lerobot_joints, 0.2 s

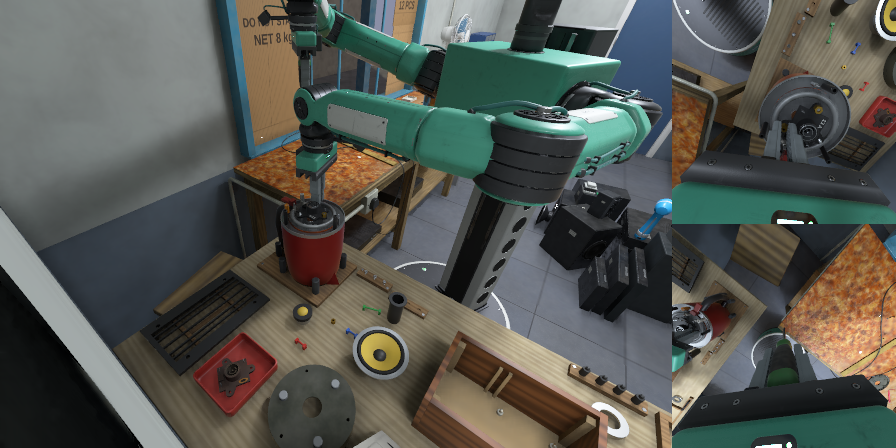R joints 115 57 -88 110 111 -106 -109, 499 -296 402, 0 0 -100, -26 -97 0, 29. L joints 97 13 -95 88 -84 87 24, 583 -31 219, 0 1 -100, 77 63 0, 9. Torso joints 605. Base. Camera 838 515 602, -39 -69 -61, -88 47 4
{"right_j1.pos": 114.8, "right_j2.pos": 57.4, "right_j3.pos": -88.4, "right_j4.pos": 110.2, "right_j5.pos": 110.7, "right_j6.pos": -106.3, "right_j7.pos": -109.3, "right_grip.pos": 26, "left_j1.pos": 96.6, "left_j2.pos": 13.0, "left_j3.pos": -95.0, "left_j4.pos": 88.2, "left_j5.pos": -83.8, "left_j6.pos": 86.9, "left_j7.pos": 24.1, "left_grip.pos": 8, "t1.pos": 604.7, "forward.pos": 0.0, "left.pos": 0.0, "turn_left.pos": 0.0}

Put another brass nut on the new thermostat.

{"right_j1.pos": 114.8, "right_j2.pos": 57.4, "right_j3.pos": -88.3, "right_j4.pos": 110.2, "right_j5.pos": 110.7, "right_j6.pos": -106.3, "right_j7.pos": -109.3, "right_grip.pos": 0, "left_j1.pos": 95.7, "left_j2.pos": 13.0, "left_j3.pos": -94.1, "left_j4.pos": 88.5, "left_j5.pos": -84.8, "left_j6.pos": 87.5, "left_j7.pos": -1.9, "left_grip.pos": 0, "t1.pos": 604.5, "forward.pos": 0.0, "left.pos": -0.1, "turn_left.pos": 0.0}
